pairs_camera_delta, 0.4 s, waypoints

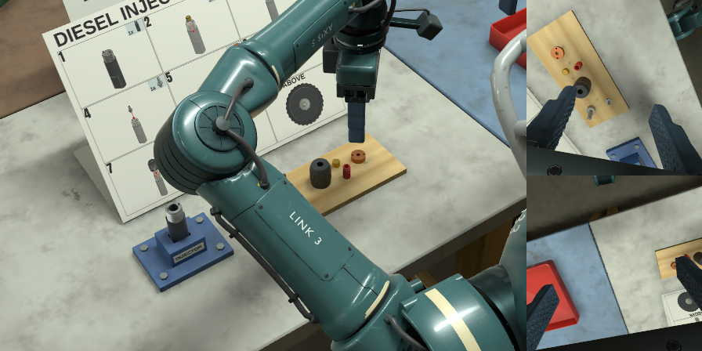R 339 -224 1040, 7 70 71, -88 38 -28, 110. L 127 -82 1160, 7 70 71, -17 71 -68, 69. Base. Camera 978, -7 -70 -71

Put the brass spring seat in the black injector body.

R: position x=+0 y=+0 z=+0 | L: position x=-6 y=+1 z=+48 rotation rx=-0.4 ry=-7.9 rz=-8.1 grip=-9 | base forward=+0 left=+0 turn_left=+0.0
